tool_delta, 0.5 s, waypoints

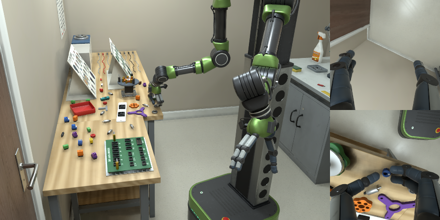R -53 846 1821, 1 100 -2, 59 -2 -81, 20, tips 0 -19 129, 12 18 130, -12 18 131. L 264 545 763, -15 88 -45, 87 33 35, 126, tips 0 75 145, 12 -74 147, -12 -74 147. Base. Camera 1654, 0 43 90, 100 -1 0

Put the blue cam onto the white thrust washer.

R500500500500500500484t500508500i500491500m500491500 L500500500500500500500 B500500500
